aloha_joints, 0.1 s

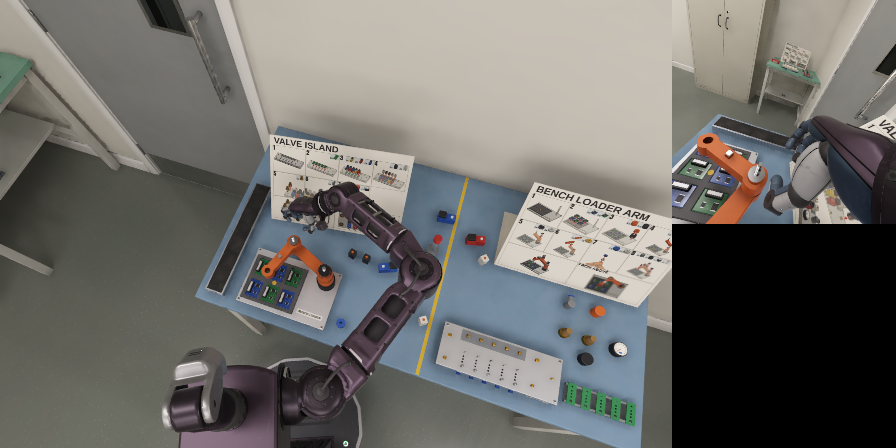R joints 89 50 -94 91 123 -53 -20, 505 -102 1033, -27 26 -93, 57 82 7, 24, tips 13 14 91, 14 64 92, 5 37 62, -8 34 55, -18 33 50. Torso joints 701. Base. Camera 35 -217 2076, 41 1 -91, -6 -100 -3
[1.560, 0.872, -1.635, 1.585, 2.155, -0.921, -0.355, 0.30, 0.013, 0.014, 0.091, 0.014, 0.064, 0.092, 0.005, 0.037, 0.062, -0.008, 0.034, 0.055, -0.018, 0.033, 0.050, 0.701, 0.000, 0.000, 0.000]

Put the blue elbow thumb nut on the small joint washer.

[1.564, 0.872, -1.631, 1.580, 2.158, -0.929, -0.356, 0.30, 0.013, 0.014, 0.091, 0.014, 0.064, 0.092, 0.005, 0.037, 0.062, -0.008, 0.033, 0.055, -0.018, 0.033, 0.050, 0.701, 0.000, 0.000, 0.000]
